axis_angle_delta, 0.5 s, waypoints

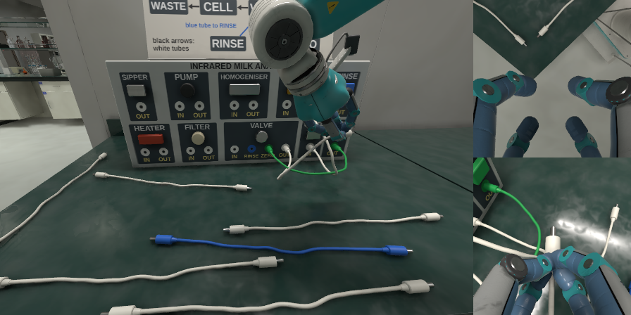R 502 -225 165, 26 -68 -68, -83 19 -52, 0, tips 0 -3 122, 6 0 123, 0 10 122, -10 0 122. L 330 299 336, 0 0 -100, 0 -100 0, 40, tips 0 27 123, 27 0 123, 0 -27 123, -27 0 123. Base. Head -5 26. Camera 168 -7 275, 90 -7 -44, -8 -100 0

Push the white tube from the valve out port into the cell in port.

right position: 4.3 3.1 1.7; rotation: -0.04 -0.03 1.00 35.2; thumb: 0.0 2.0 -1.6; index: -3.1 0.0 -2.6; middle: 0.0 -2.8 -2.2; ring: 2.8 0.0 -2.3
left position: 0.0 0.0 0.0; gripper: 4.1; thumb: 0.0 0.0 0.0; index: 0.0 0.0 0.0; middle: 0.0 0.0 0.0; ring: 0.0 0.0 0.0
head: -0.1 -0.1
